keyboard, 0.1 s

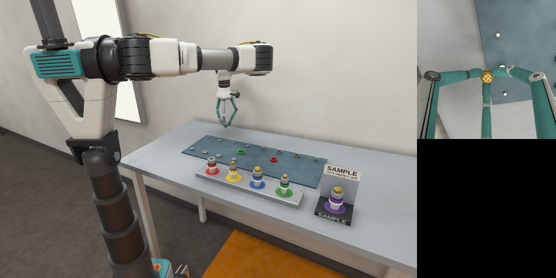R 58 466 1166, 0 100 1, -96 0 -29, 17, tips 0 -14 198, 13 7 199, -13 7 199. Base. Camera 561, -3 42 91, 100 8 0

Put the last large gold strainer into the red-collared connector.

> a5 r2 s19 x15
